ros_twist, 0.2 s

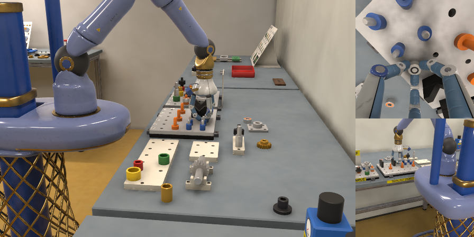R 484 162 28, 1 0 -100, -46 89 -1, 20, tips 0 -18 146, 15 9 146, -16 9 146. Base. Camera 578 -1182 446, -14 94 -30, 99 14 -1

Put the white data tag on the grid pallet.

twist: {linear: {x: 0.001, y: 0.000, z: -0.007}, angular: {x: 0.00, y: 0.00, z: 0.00}}
gripper: {position: 0.022}
thumb: {thumb_x: 0.000, thumb_y: -0.090, thumb_z: 0.039}
index: {index_x: 0.092, index_y: 0.062, index_z: 0.055}
middle: {middle_x: -0.097, middle_y: 0.066, middle_z: 0.060}
cmd_vel: {linear: {x: 0.000, y: 0.000}, angular: {z: 0.00}}
